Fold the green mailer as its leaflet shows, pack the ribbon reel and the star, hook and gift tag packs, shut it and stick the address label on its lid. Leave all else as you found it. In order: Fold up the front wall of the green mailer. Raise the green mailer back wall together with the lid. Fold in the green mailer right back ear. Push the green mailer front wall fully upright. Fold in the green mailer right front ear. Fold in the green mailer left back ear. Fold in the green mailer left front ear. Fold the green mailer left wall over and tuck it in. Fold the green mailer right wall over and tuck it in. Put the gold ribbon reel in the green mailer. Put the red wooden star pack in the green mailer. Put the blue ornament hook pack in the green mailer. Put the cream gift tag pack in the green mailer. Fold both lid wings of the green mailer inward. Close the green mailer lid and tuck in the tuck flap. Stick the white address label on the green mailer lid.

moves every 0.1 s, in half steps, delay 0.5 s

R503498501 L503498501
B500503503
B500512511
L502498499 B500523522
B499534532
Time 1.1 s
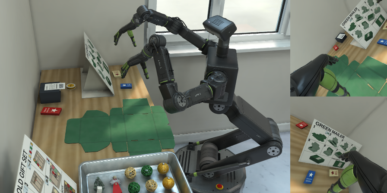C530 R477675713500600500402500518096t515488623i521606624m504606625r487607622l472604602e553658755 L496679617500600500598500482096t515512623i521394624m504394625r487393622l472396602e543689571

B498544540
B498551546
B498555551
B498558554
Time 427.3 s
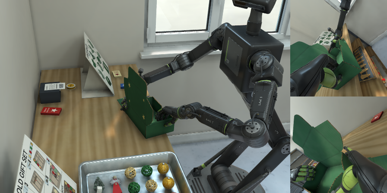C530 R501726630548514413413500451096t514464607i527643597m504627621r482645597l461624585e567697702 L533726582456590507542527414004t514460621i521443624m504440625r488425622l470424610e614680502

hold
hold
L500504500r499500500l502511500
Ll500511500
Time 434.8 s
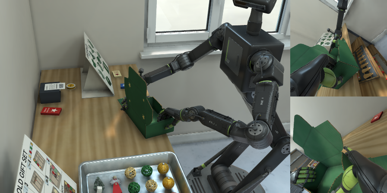C530 R502726630548514413412500452096t514464607i527643597m504627621r482645597l461624585e567697702 L534728581451587506540529413014t513466624i521437625m504437626r487425622l468438609e616681502

hold
hold
hold
L502526495
hold
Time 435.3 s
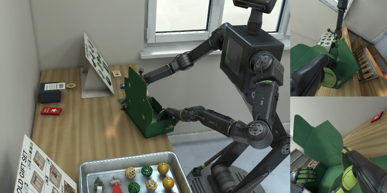C530 R502726630548514413412500452096t514464607i527643597m504627621r482645597l461624585e567697702 L534728581451587506540529413015t513466624i521437625m505435626r487425622l468437609e616681502

L500524496m500501499
Lm500502499
L501522497
hold
L500520496
L500518496m500501500
L500518496m500500501l503499500
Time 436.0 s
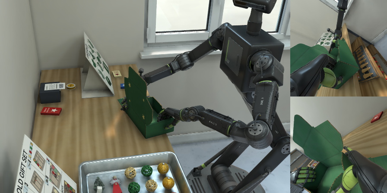C530 R502726630548514413412500452096t514464607i527643597m504627621r482645597l461624585e567697702 L534728581452587506541529413014t513466624i521437625m504437626r487425622l468438609e616681502

L501518497
L501518497m499500501
hold
Lm500500499
hold
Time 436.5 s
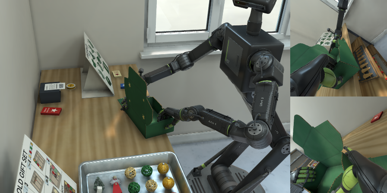C530 R502726630548514413412500452096t514464607i527643597m504627621r482645597l461624585e567697702 L534728581453588506541528413014t513466624i521437625m504437626r487425622l469438609e616680502

hold
L503516496
L503514496
hold
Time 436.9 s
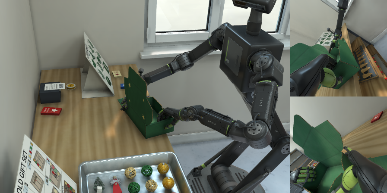C530 R502726630548514413412500452096t514464607i527643597m504627621r482645597l461624585e567697702 L534728581453588506541528413014t513466624i521437625m504437626r487425622l470438608e615680502

L501512497
hold
L502512499
L502510499
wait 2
L502510499
hold
L502508499
hold
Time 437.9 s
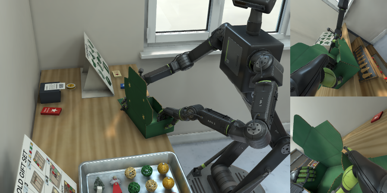C530 R502726630548514413412500452096t515464607i527643597m504626621r482645597l461624585e567697702 L534728581454589506542528413014t513466624i521437625m504437626r487425622l470438608e615680502

L502506499
hold
L502506499
Ll501499500
L502500499t500499500
Lt501497500
Lt502496500
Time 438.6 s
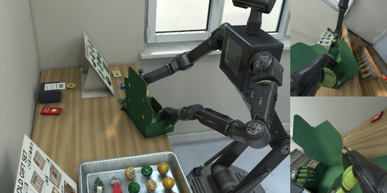C530 R502727630548514413413500452096t515464607i527643597m504626622r482645597l461624585e567697702 L533728581455589506542527413014t513466624i521437625m504437626r487425622l471439608e615680502

Lt502494499l500500501
Rm500510496 Lt503494498i500500499m501502500
Rm500517490 Lt503493498
Rm500517489
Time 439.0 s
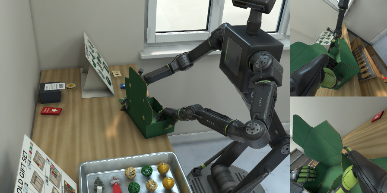C530 R502727629548514414413500451096t515464608i527643597m504624623r482645597l461624585e567697702 L533728581456590506542527413016t513467624i521437626m504436626r487425622l471437608e614680502

Rm500509494
Rm500501500 Lt501501500i500501501m499501499
Rm500497503 Lt502501500i500504500m498501499
Lt502501500i500502501m498502499l500500501
Li500501500
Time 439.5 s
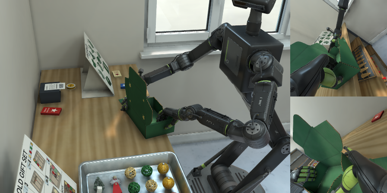C530 R502727629548514414413500451096t515464608i527643597m504629621r482645597l461624585e567697702 L533728581456590506542526413015t513466624i521436625m504436626r487425622l471436609e614680502

Lt502497500
Lt503495499i500500499m502502500l500500499
hold
hold
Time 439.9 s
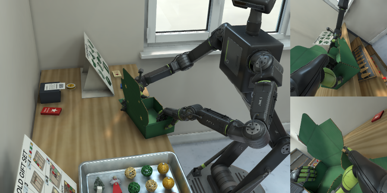C530 R502727629548514414413500451096t515464608i527643597m504641613r482645597l461624585e567697702 L533728581456590506542526413015t513466624i521436625m504436626r487425622l471436609e614680502

Lt503483497i500506500m500508498l500490500
Lm500509498
Li501506500l501491500
Li500505500m500507498
Li499506499
Li498507499
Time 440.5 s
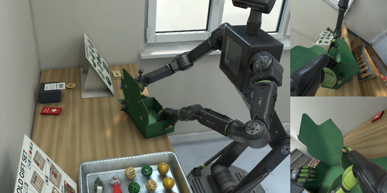C530 R502727629548514414413500451096t515465608i527643597m504639615r482645597l461624585e567697702 L533729581456590506542526413015t516466624i521437625m504437626r487425622l471436609e614680502

hold
hold
hold
L501500502498500505500
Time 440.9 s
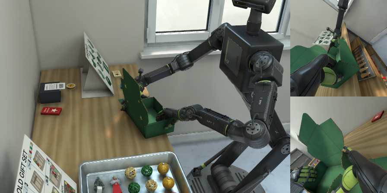C530 R502727629549514414413500451096t515464607i527643597m504639615r482645597l461624585e567697702 L534729581456590506542526413006t516461625i522441626m504440627r487425622l472425609e614680502

L503500501495500512500
R504498500 L504500503493500517500
L504502503492500520500i501497500
R503498501 L505502502492500520500i503494500
R503498501 L505502502491500518500
L504500503494500514500t502489497i502498500m501508497
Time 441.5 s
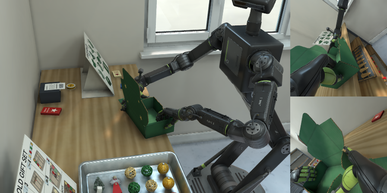C530 R502727629549514414413500451096t515464607i527643597m504639615r482645597l461624585e567697702 L534729581455589505542526413006t515462625i520443627m503441627r487425622l472425609e615680502

R504498500 L502498504496500511500t502490497i499504499m501509496
Lt502491497i498505499
L502498504499500503500
hold
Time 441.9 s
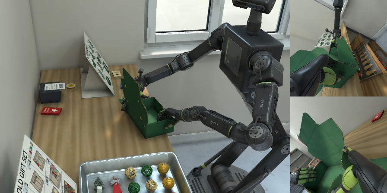C530 R502727629549514414413500451096t515464607i527643597m504639615r482645597l461624585e567697702 L534729581444583500538526412006t516461625i521440627m503440627r487425622l472425609e619685503

R502498499 Li499505499
Li499508498
L501498502496500502500i499510497
L501498502490500503500i500511496
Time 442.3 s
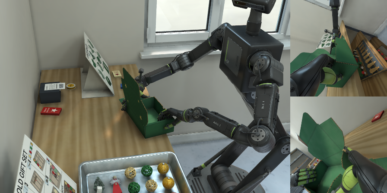C530 R502727630549514414413500451096t514464607i527643597m504639615r482645597l461624585e568697703 L534729581438578497536526411006t516460625i522440626m504439628r487425622l472425609e622687504

L501496502488500504500m500507497
L501496502490498503500
L503496501494500501500
L503498501
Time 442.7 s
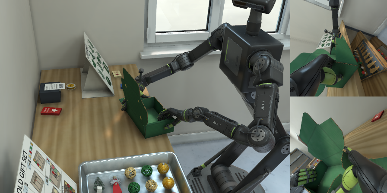C530 R502727630549514414413500451096t514464607i527643597m504639615r482645597l461624585e568697703 L534729581438578497536526410006t516461625i521441626m504440627r487425622l472425609e622688505

hold
hold
Li499500500l500507500
Ll499510500
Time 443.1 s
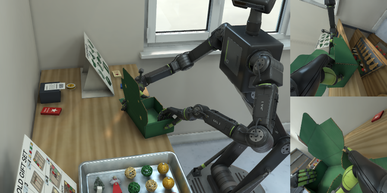C530 R502727629548514414413500451096t514464607i527643597m504639615r482645597l461624585e568697703 L534729581437577491537519409005t516463625i522443626m504441627r487425622l472425609e621689506

Li498500499l499510500
Ll500509500
Li499503498l501508499
Li500505499l502508499
Li501506499l502506499
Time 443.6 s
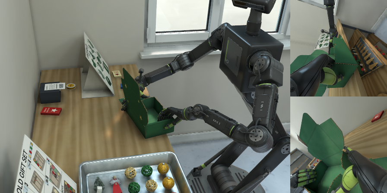C530 R502727629548514414413500451096t514464608i527643597m504639615r482645597l461624585e568697703 L534729581437577491536519409006t516462625i521442626m503441627r487425622l472429609e620689506

hold
hold
L503502501
L504504500502498499500
